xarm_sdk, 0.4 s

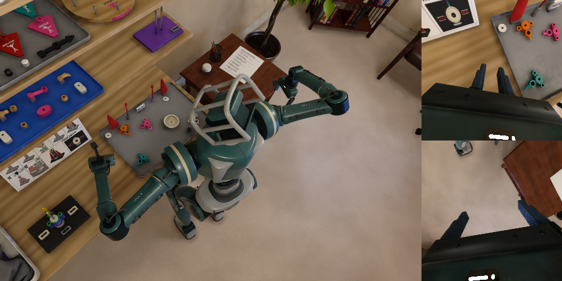R 169 -517 226, 0 0 -100, 99 -17 0, 110. L 355 432 112, 53 -20 -83, -35 -94 0, 26. Base. Camera -331 508 1553, 31 -36 -88, -54 -83 15
right.set_servo_cartesian([168.8, -517.4, 226.3, 179.9, 0.0, 80.1])
right.set_gripper_position(850)
left.set_servo_cartesian([354.9, 431.8, 111.9, -179.8, -34.1, -20.8])
left.set_gripper_position(197)
base.move(0.0, 0.0, 0.0)

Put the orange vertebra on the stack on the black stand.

right.set_servo_cartesian([168.9, -517.5, 226.1, 179.9, 0.0, 80.1])
left.set_servo_cartesian([417.5, 362.4, 96.1, -180.4, -45.8, -32.7])
left.set_gripper_position(163)
base.move(-0.1, 0.1, 0.0)
